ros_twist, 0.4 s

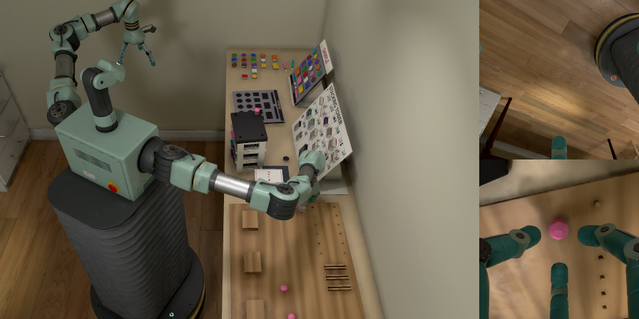R 365 -582 69, 1 0 -100, -20 -98 0, 40, tips 0 -28 146, 24 14 146, -24 14 147. L 561 328 309, 0 0 -100, 0 -100 0, 142, tips 0 82 147, 71 -41 147, -71 -41 147. Base. Camera -634 -809 1391, 60 31 -74, 48 -88 2

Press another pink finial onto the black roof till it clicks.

right_twist: {linear: {x: -0.003, y: 0.002, z: -0.068}, angular: {x: -0.02, y: 0.02, z: 0.00}}
right_gripper: {position: 0.039}
right_thumb: {thumb_x: 0.000, thumb_y: 0.000, thumb_z: 0.000}
right_index: {index_x: 0.000, index_y: 0.000, index_z: 0.000}
right_middle: {middle_x: 0.000, middle_y: 0.000, middle_z: 0.000}
left_twist: {linear: {x: 0.000, y: 0.000, z: 0.000}, angular: {x: 0.00, y: 0.00, z: 0.00}}
left_gripper: {position: 0.142}
left_thumb: {thumb_x: 0.000, thumb_y: 0.000, thumb_z: 0.000}
left_index: {index_x: 0.000, index_y: 0.000, index_z: 0.000}
left_middle: {middle_x: 0.000, middle_y: 0.000, middle_z: 0.000}
cmd_vel: {linear: {x: 0.000, y: 0.000}, angular: {z: 0.000}}
